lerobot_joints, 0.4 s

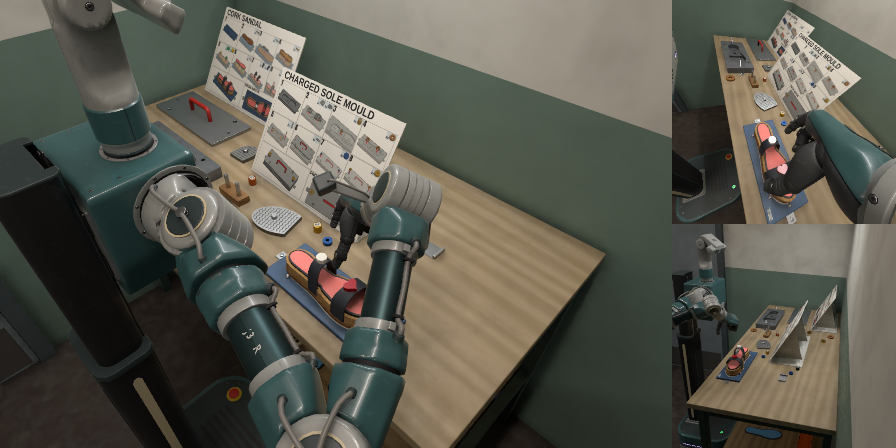R joints 117 110 -96 138 126 -78 -8, 253 -227 230, -27 25 -93, 68 73 0, 55, tips 15 -1 124, 15 94 125, 7 44 74, -10 40 66, -21 39 60. Torso joints 682. Base. Camera -135 -616 772, 52 52 -68, 70 -71 -1
{"j1.pos": 117.2, "j2.pos": 110.1, "j3.pos": -96.1, "j4.pos": 138.2, "j5.pos": 126.3, "j6.pos": -77.8, "j7.pos": -7.6, "grip.pos": 57, "thumb_x.pos": 15.1, "thumb_y.pos": -0.6, "thumb_z.pos": 124.2, "index_x.pos": 15.2, "index_y.pos": 94.3, "index_z.pos": 125.1, "middle_x.pos": 6.5, "middle_y.pos": 43.6, "middle_z.pos": 74.1, "ring_x.pos": -9.6, "ring_y.pos": 40.2, "ring_z.pos": 65.7, "little_x.pos": -21.2, "little_y.pos": 39.1, "little_z.pos": 59.5, "t1.pos": 682.5, "forward.pos": 0.0, "left.pos": 0.0, "turn_left.pos": 0.0}

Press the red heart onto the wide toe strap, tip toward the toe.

{"done": true}
